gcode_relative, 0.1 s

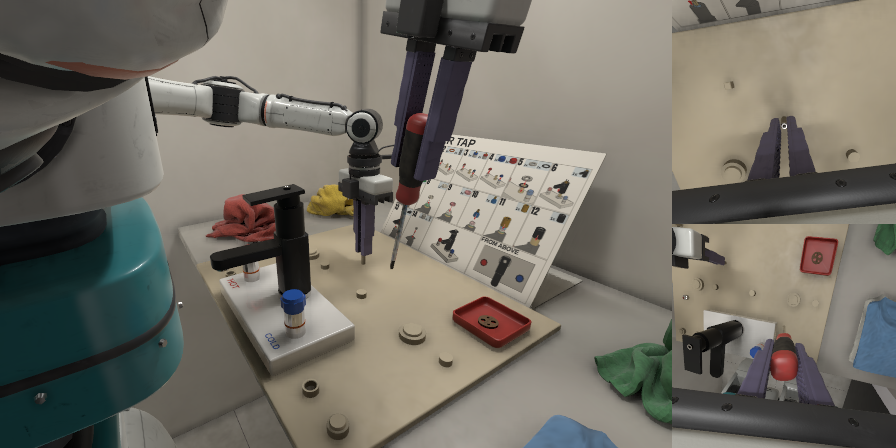R 395 -112 303, 0 21 -98, 0 -98 -21, 29. L 533 169 51, 0 0 -100, 0 -100 0, 8. Base. Camera 117 -397 382, 49 79 -36, 85 -53 -2

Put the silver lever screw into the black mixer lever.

T1 G91 G1 X0.0 Y0.0 Z0.0 A0.0 B0.0 C0.0 S0.3
T2 G91 G1 X0.0 Y0.0 Z2.0 A0.0 B0.0 C0.0 S7.1
